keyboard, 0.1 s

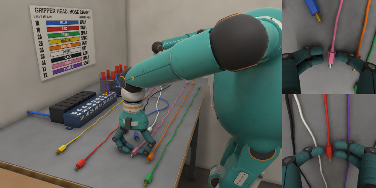R 97 390 1315, 0 100 0, -96 0 27, 20, tips 0 -19 130, 12 18 131, -12 18 131. L -23 390 586, 0 100 2, 92 1 -38, 23, tips 0 22 130, 12 -18 131, -12 -18 131. Base. Camera 391, 0 32 95, 100 1 0

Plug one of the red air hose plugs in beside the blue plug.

L> x1 thumb 0 -2 0
